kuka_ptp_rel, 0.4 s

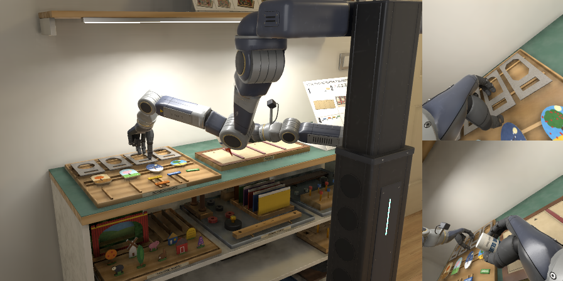R joints -39 -10 0 103 -27 -15 110, 435 83 960, 34 91 -22, 94 -35 0, 32, tips 15 20 125, 24 67 125, 6 68 125, -10 43 56, -21 41 51. L joints -15 43 53 75 -11 -73 -39, 602 314 888, -1 0 -100, -100 1 1, 56, tips 15 -11 124, 24 -82 125, 7 -82 125, -10 -40 66, -21 -39 60. Torso joints 628. Base. Camera -711 851 1337, 82 -51 -28, -53 -85 -1

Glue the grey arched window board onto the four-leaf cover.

R: GRIP(17.1)
L: PTP_REL {A1 0.55, A2 -0.22, A3 -0.02, A4 -1.90, A5 0.32, A6 1.78, A7 -0.14}
L: GRIP(55.9)
